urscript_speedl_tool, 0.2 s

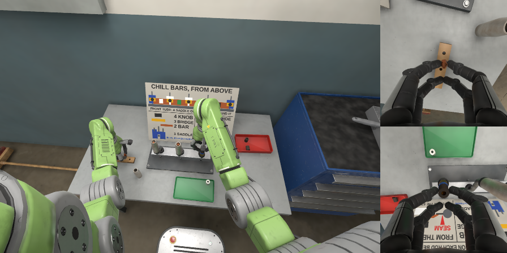R 58 706 385, 0 100 0, -100 0 8, 19, tips 18 -17 146, 18 18 147, -18 10 146, -18 -9 146. L -358 835 400, 0 100 0, 8 0 -100, 9, tips 19 13 145, 18 -12 146, -18 -6 143, -18 6 143. Base. Head 5 55. Camera 1667, 0 82 57, 100 0 0

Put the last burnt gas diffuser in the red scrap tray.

speedl(in_tool([0.000, 0.000, 0.000, 0.00, 0.00, 0.00]), a=5) # right
rq_move(217) # right
set_thumb([0.000, -0.006, 0.001]) # right
set_index([0.000, 0.000, 0.000]) # right
set_middle([0.000, -0.011, 0.000]) # right
set_ring([0.000, 0.016, 0.000]) # right
speedl(in_tool([0.000, 0.000, 0.000, 0.00, 0.00, 0.00]), a=5) # left
rq_move(255) # left
set_thumb([0.000, 0.000, 0.000]) # left
set_index([0.000, 0.000, 0.000]) # left
set_middle([0.000, 0.000, 0.000]) # left
set_ring([0.000, 0.000, 0.000]) # left
set_base([0.000, 0.000, 0.00])
set_head([0.00, 0.00])
